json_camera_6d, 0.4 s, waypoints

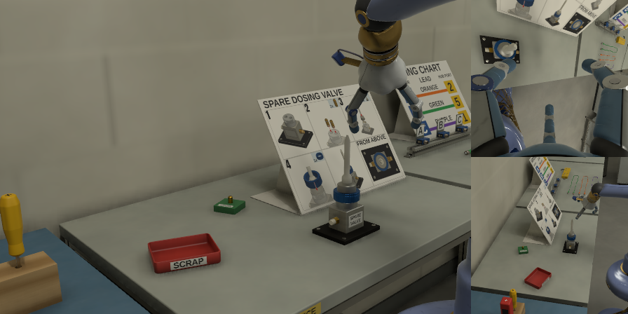R 298 -90 1005, 26 61 75, 89 -45 6, 114, tips 0 -66 147, 56 32 147, -56 32 147. Camera 443, -4 -97 -25
{"arm": {"position": [0.298, -0.090, 1.005], "rotation": [-0.368, -0.654, 0.661, 0.893, -0.447, 0.055], "gripper": 0.114, "thumb": [0.000, -0.066, 0.147], "index": [0.056, 0.032, 0.147], "middle": [-0.056, 0.032, 0.147]}}

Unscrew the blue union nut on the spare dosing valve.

{"arm": {"position": [0.231, -0.028, 1.028], "rotation": [-0.727, -0.280, 0.627, 0.638, -0.614, 0.465], "gripper": 0.097, "thumb": [0.000, -0.060, 0.147], "index": [0.048, 0.028, 0.147], "middle": [-0.048, 0.028, 0.147]}}
